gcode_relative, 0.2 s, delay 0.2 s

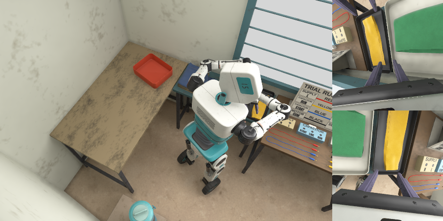R 412 -49 888, 16 -33 -93, 41 -84 37, 70. L 569 106 913, 17 -37 -91, -39 83 -41, 40. Base. Camera -673 -509 2596, 28 44 -85, 80 -59 -4

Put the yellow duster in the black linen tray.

T1 G91 G1 X-1.3 Y-1.0 Z4.1 A0.5 B0.5 C0.0 S69.9
T2 G91 G1 X-7.6 Y2.3 Z3.8 A0.4 B0.4 C0.0 S39.9
